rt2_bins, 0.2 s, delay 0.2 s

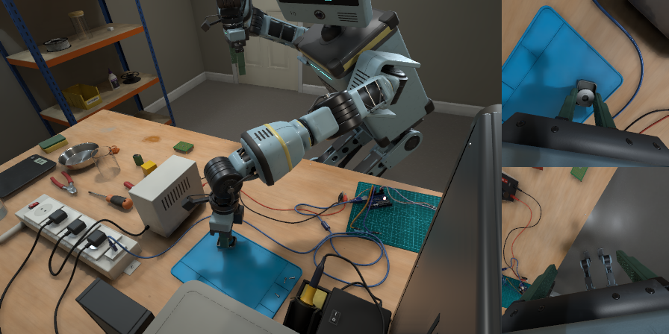R 498 25 301, 0 0 -100, 0 -100 0, 110. L 673 501 32, 11 -5 -99, -40 -92 0, 29. Camera 677 1013 649, -14 -77 -62, -96 25 -10

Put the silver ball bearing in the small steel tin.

0 128 128 128 128 128 128 0 128 128 128 128 128 128 197
